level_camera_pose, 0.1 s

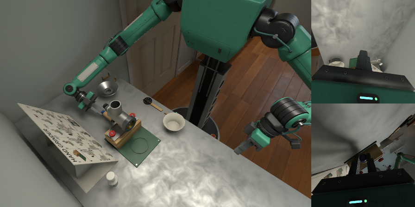R -295 822 610, 80 45 -39, 57 -42 70, 19. L 311 599 275, -42 89 -17, -56 -40 -72, 0. Base. Camera 864, 1 77 63, 100 -2 0
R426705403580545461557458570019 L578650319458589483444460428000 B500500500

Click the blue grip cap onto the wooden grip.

R429707401581545461557458570000
